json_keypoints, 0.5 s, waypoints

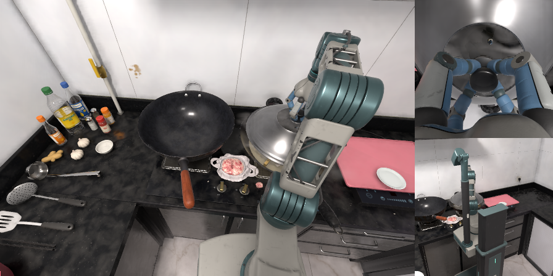R 572 -175 274, 0 0 -100, 76 65 0, 22, tips 0 -20 154, 20 0 154, 0 21 154, -21 0 155. Base. Head 2 49. Camera 19 165 756, 66 2 -75, 3 -100 0
{"arm": {"points": [572.3, -175.7, 393.6, 556.3, -188.7, 273.5, 588.0, -161.5, 273.6], "thumb": [0.0, -20.1, 154.3], "index": [20.0, 0.0, 154.1], "middle": [0.0, 20.7, 154.5], "ring": [-20.5, 0.0, 154.7]}, "base": [0.0, 0.0, 0.000], "head": [0.030, 0.849]}

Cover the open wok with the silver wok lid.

{"arm": {"points": [571.8, -172.9, 346.5, 561.6, -181.5, 226.5, 581.9, -164.1, 226.5], "thumb": [0.0, -9.1, 149.2], "index": [2.0, -2.0, 145.1], "middle": [1.0, 1.7, 144.5], "ring": [-1.5, -2.0, 145.7]}, "head": [0.032, 0.848]}
